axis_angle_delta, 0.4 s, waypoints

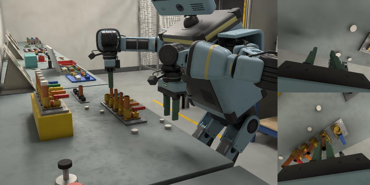R 483 -103 119, -1 0 -100, -33 -94 0, 14. L 406 316 90, 0 0 -100, 2 -100 0, 44. Base. Camera 877 1118 408, -39 -89 -25, -91 40 -1

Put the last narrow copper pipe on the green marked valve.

right position: 0.0 -0.1 -0.5; rotation: 0.40 0.16 0.90 0.7; gripper: 0.9
left position: 0.0 -0.1 0.0; rotation: 0.75 0.18 -0.64 0.7
base: 0.0 0.0 0.0
